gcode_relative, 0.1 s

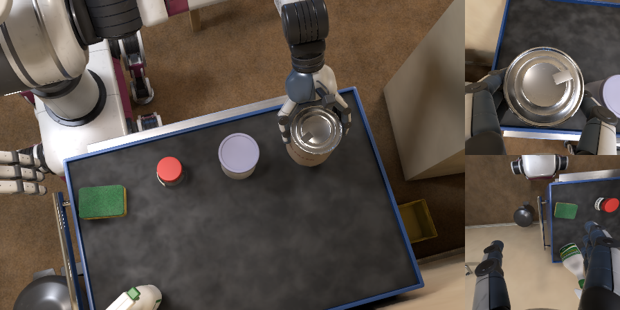R 461 4 1256, 0 0 -100, 0 100 0, 126, tips 0 -75 145, 23 74 147, 0 74 147, -23 74 147. L 453 571 1071, 62 1 -78, 1 -100 -1, 93, tips 0 57 145, 23 -52 147, 0 -54 147, -23 -50 147. Camera 691 338 2023, -23 6 -97, 26 97 0

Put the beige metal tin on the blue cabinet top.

T2 G91 G1 X-1.0 Y-0.4 Z-5.5 A0.0 B0.0 C0.0 S78.2
